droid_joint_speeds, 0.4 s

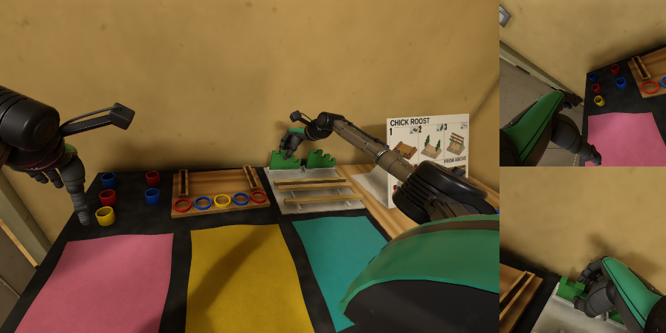R joints 52 69 -36 57 84 -48 11, 586 -612 893, 19 25 -95, 88 -48 5, 28, tips 15 26 124, 21 68 125, 4 68 126, -12 68 122, -27 71 109. L joints 61 2 -40 100 13 -110 43, 538 -14 1006, 0 0 -100, -100 0 0, 96, tips 15 12 123, 21 -106 124, 4 -106 125, -13 -107 122, -28 -104 102. Torso joints 230. Base. Head -38 28. Camera 135 -56 1299, 62 -54 -56, -61 -79 9

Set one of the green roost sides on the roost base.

[-0.04, -0.03, 0.00, -0.04, 0.01, 0.05, -0.03, 0.72, 0.000, 0.000, 0.000, 0.000, 0.000, 0.000, 0.000, 0.000, 0.000, 0.000, 0.000, 0.000, 0.000, 0.000, 0.000, 0.00, 0.00, 0.00, 0.00, 0.00, 0.00, 0.00, 0.00, 0.000, 0.000, 0.000, 0.000, 0.000, 0.000, 0.000, 0.000, 0.000, 0.000, 0.000, 0.000, 0.000, 0.000, 0.000, 0.000, 0.000, 0.000, 0.000, 0.00, 0.00]
